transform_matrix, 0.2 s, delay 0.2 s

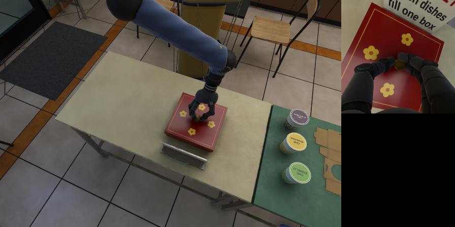R 743 -72 896, 38 -20 -90, -7 -98 19, 13, tips 0 -18 176, 15 8 174, -15 25 179. Base. Camera 1228 -213 1817, -48 -1 -88, -1 100 0
matrix: 0.922 -0.067 0.380 0.743 0.010 -0.980 -0.197 -0.072 0.386 0.185 -0.904 0.896; gripper: 0.013; thumb: 0.000 -0.018 0.176; index: 0.015 0.008 0.174; middle: -0.015 0.025 0.179
base: 0.000 0.000 0.000

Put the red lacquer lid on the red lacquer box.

matrix: 0.919 -0.068 0.387 0.744 0.010 -0.981 -0.195 -0.071 0.393 0.183 -0.901 0.892; gripper: 0.000; thumb: 0.000 -0.004 0.171; index: 0.015 0.007 0.174; middle: -0.015 0.003 0.171
